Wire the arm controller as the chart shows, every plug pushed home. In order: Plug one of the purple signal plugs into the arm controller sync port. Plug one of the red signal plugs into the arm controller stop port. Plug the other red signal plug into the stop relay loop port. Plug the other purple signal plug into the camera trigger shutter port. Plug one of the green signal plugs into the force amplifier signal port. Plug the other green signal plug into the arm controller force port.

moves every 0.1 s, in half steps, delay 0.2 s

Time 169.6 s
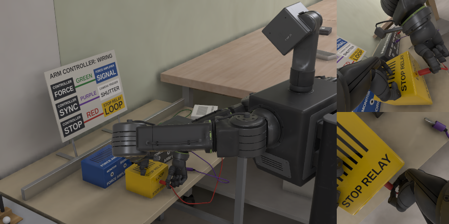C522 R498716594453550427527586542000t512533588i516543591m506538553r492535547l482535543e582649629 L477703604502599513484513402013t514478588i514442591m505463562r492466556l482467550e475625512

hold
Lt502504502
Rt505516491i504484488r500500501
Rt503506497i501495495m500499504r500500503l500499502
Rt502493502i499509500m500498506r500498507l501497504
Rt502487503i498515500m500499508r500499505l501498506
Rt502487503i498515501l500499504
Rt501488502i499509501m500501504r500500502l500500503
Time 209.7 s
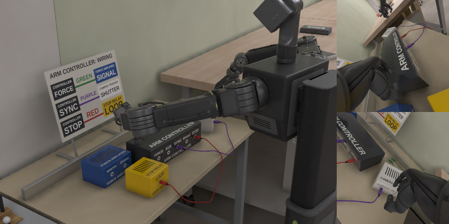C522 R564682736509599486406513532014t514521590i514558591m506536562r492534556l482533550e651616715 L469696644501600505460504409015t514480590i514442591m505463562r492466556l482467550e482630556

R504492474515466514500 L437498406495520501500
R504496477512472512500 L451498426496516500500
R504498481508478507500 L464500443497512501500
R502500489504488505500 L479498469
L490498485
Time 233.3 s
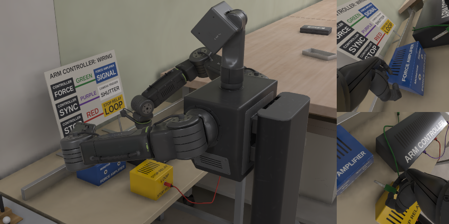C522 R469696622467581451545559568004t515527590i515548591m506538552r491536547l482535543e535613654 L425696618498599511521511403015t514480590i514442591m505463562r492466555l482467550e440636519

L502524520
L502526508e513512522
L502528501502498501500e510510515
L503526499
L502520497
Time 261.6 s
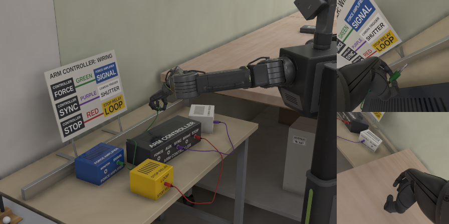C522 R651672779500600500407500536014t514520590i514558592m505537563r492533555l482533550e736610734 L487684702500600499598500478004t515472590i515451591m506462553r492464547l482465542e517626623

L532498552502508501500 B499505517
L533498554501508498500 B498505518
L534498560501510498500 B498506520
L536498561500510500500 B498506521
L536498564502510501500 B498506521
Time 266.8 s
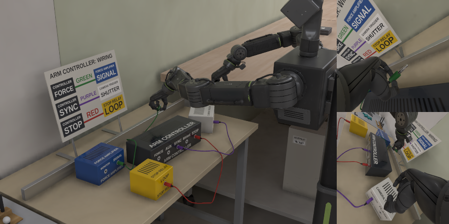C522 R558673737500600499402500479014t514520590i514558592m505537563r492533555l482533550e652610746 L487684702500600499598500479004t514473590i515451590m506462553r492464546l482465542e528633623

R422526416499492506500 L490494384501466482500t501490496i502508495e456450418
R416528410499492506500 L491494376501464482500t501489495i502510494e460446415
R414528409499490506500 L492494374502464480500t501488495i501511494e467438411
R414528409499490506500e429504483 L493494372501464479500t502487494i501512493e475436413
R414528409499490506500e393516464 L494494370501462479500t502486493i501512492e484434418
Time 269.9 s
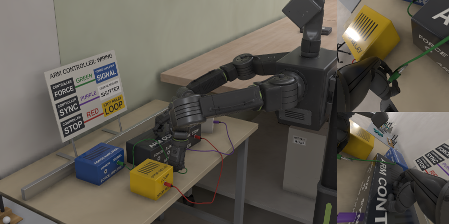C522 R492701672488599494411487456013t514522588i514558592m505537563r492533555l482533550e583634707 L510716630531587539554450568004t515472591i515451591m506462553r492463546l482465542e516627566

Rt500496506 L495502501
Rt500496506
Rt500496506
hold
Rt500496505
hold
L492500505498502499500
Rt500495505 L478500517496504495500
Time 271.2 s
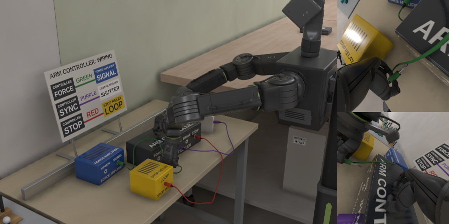C522 R491700672488599494411487456014t514521590i514558592m505537563r492533555l482533550e583634707 L503716635537587534554450568004t515472591i515451591m506462553r492463546l482465542e515628572

L481500516t501487494i502511494
L484500511t501492496i501508496
Rt501495504 L489500507t501494498i500506497
Lt501494497
hold
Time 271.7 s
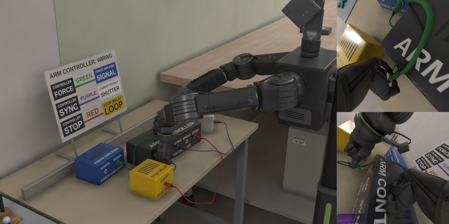C522 R491700672488599494411487456014t514521590i514558592m505537563r492533555l482533550e583634707 L498716639540586532554450568003t515472590i516451591m506462553r492463546l482465542e515630579

Lt501493497
L500500500
L496500502
L491500507498500499500
Rt501496504 L487500511
L483500513
L483500513t502491496i502508496e500498519
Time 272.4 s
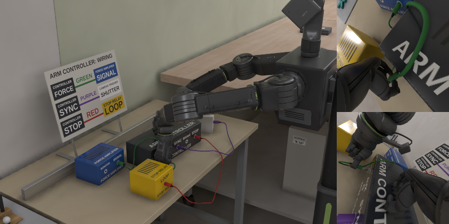C522 R491700672488599494411487456014t514521590i514558592m505537563r492533555l482533550e583634707 L498716640540586532554450568004t515472591i515451591m506462553r492463546l482465542e515630580

Rt501496504 L488502509t502490495i502509495
Lt502488494i502510494
Lt503487493i502511493
Lt503485492i502512492
Li503513492
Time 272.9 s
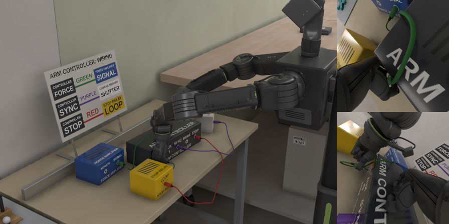C522 R492700672488599494411487456014t514521590i514558592m505537563r492533555l482533550e583634707 L495716642540586531554450568003t513472590i516451590m506462553r492463546l482465542e515630583

hold
Lt504485492
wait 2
Lt503490495i502509495
Lt500498499i500502499
Lt500501500i500499500
Lt500501500
L500502500t501502500i500498500
Rt501496504 Li500498500
Lt500502500
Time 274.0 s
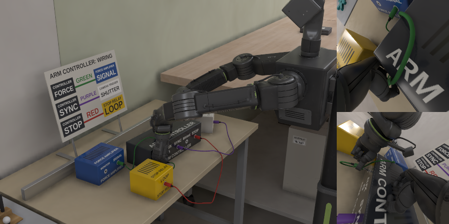C522 R491700672488599494411487456014t514521590i514558592m505537563r492533555l482533550e583634707 L495716642540586531554450568006t513474591i515450591m506462553r492463546l482465542e515630583

hold
L500500500
L502496497i499499500m500501503r500501501l500501501
L504494493t501500500i500498501m500500505r500502505l500502504
L505494491i500498501m500500505r500501504
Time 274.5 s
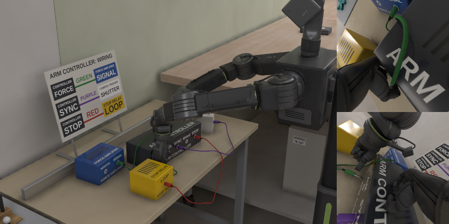C522 R491700672488599494411487456014t514521590i514558592m505537563r492533555l482533550e583634707 L495716642540586531554450568009t513476591i515448591m506462553r492464547l482465542e515630583

L505494491m500500505r500501506l501501505
L503496495500502500500m500501504r500501504
Lm500501504r500501504l501500503
hold
L498502499t500496500i500504500l500500502
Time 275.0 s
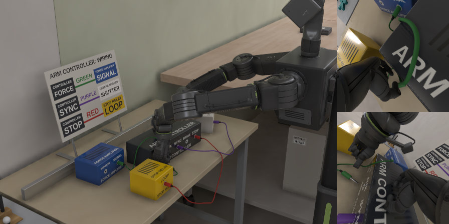C522 R491700672488599494411487456014t514521590i514558592m505537563r492533555l482533550e583634707 L496715640540586531554450568009t514476591i515446592m506463560r492466554l482467548e515629580

Lt500495500i500505500
Li500505500
Li500505500
Li500505500
Lt500499500i500505500
Lt500497500i501505500
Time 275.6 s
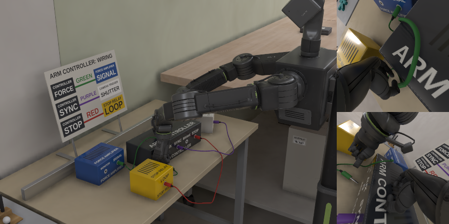C522 R491700672488599494411487456014t514521590i514558592m505537563r492533555l482533550e583634707 L496715640540586531555450568002t514472591i515451592m506464562r492466555l482467550e515629580

Lt500496500
Lt500495500i500502499
Lt500496500
Lt500495499
Lt501498498i501504498l500500499
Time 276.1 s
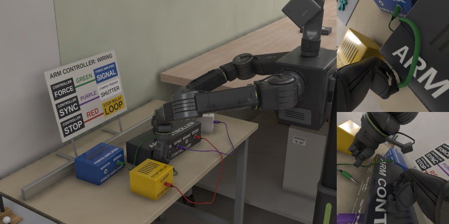C522 R491700672488599494411487456014t514521590i514558592m505537563r492533555l482533550e583634707 L496715640540586531555450568000t514468591i516457592m506464562r492466555l482467550e515629580

Lm500500498r500500498l500500498
Lm500500497
L503500499i500502499m500500498
L510498494499502502500t500501500i500498500
L517496491496506507500i499496500m500500502r500500501l500500501
L519498492494512515500t500507500i499489500r500500502
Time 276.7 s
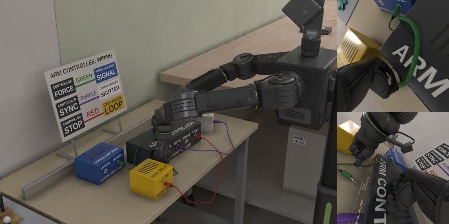C522 R491700672488599494411487456014t514521590i514558592m505537563r492533555l482533550e583634707 L497715640540586531555450568000t515467590i516458591m506463560r492466553l482467548e515629580

Rt500497504 L515504498490516520500t500512501i498486500
L512508503487520525500m500500501l500500501
L511508504485520528500
L511508504485522528500t500502499
L511510504484522527500
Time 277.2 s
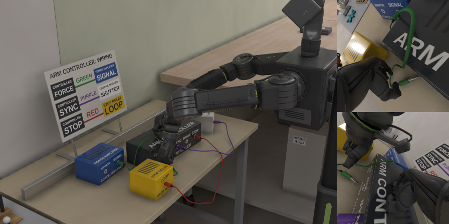C522 R491700672488599494411487456014t514521589i514558592m505537563r492533555l482533550e583634707 L500716639530593521568463563013t515478591i514443591m506463562r492466555l482467550e515627580

L513510505484522527500e501496540
L511510504485522528500
Rt501497504 L510510503486520527500
L508510502488518523500
L507508504490514517500
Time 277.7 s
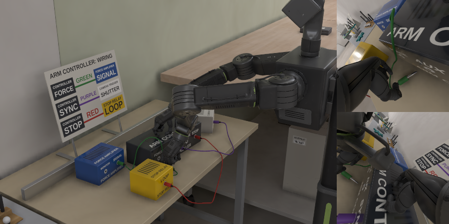C522 R492700672488599494411487456014t514521589i514558592m505537563r492533555l482533550e583634707 L502718639511599506584488553014t514479590i514442591m506464562r492466555l482467550e515626588

L503504502494510510500
L502502501497504505500
Rt501496504
hold
hold
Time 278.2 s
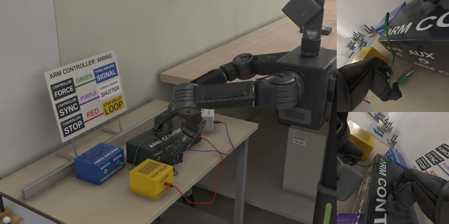C522 R492700672488599494411487456014t514521589i514558592m505537563r492533555l482533550e583634707 L503719639501600500589499546014t514479590i514442591m506464562r492466555l482467550e516627592

L498512503
L494522506499498502500
Rt500496504 L495530504
L498528503
L499526502
L500524500
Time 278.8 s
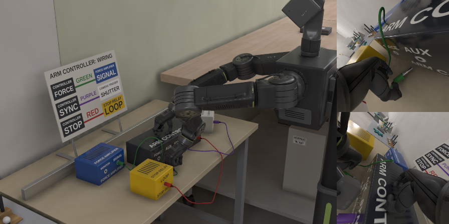C522 R492700672488599494411487456014t514521589i514558592m505537563r492533555l482533550e583634707 L502722640500600500588500547014t514479590i514442591m506464562r492466555l482467550e516630594

L498516499
hold
L500504500
hold
Li500499501
Lt500498500i500502501
Lt500496501i500504501
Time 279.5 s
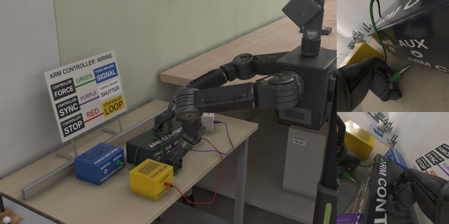C522 R492700672488599494411487456014t514521589i514558592m505537563r492533555l482533550e583634707 L502726640499600500588501547014t514479590i514442591m506464562r492466555l482467550e517633595

L500502500
L500500500t500496500i500504500
Li500504501
Li501505501
Lt500498500i501505500
Lt500498500i501505500
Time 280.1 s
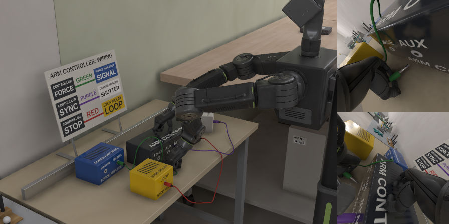C522 R492700672488599494411487456014t514521589i514558592m505537563r492533555l482533550e583634707 L502726640499600500588500547006t515474590i515448592m506464562r492466555l482467550e517633595

Lt500498499i500503499
Lt501492496i501507496m500500498r500500498l501500498
Lt501487492i502512492m500500497
Lt502486493i503512492r500500497
Rt500496505 Lt502486493i502514492m500500497l500500498
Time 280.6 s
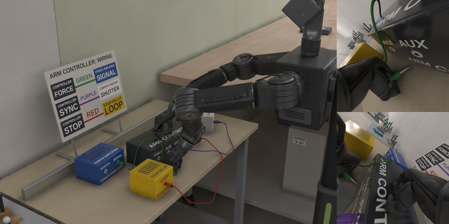C522 R492700672488599494411487456014t514521589i514558592m505537563r492533555l482533550e583634707 L502726640500600500588500547003t515473590i515452591m506463561r492466554l482467549e517633595

Lm500500497r500500498
Lr500500498l500500498
Lm500500497r500500498l500500498
hold
Lm500500498r500500498l500499498
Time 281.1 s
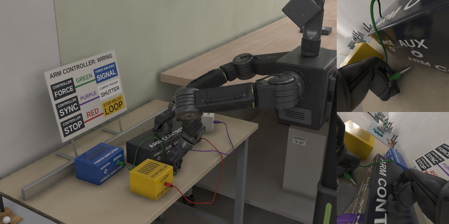C522 R492700672488599494411487456014t514521589i514558592m505537563r492533555l482533550e583634707 L502726640500600500588500547002t514472589i516452591m506463557r492466551l482467546e517633595

hold
Lm500499498r500499498l500499498
L500498500
L502488497e497486498
L506476494501498498500e494480490
L506472490504492493500r499499499e493478477
L507476488510488487500e492480470
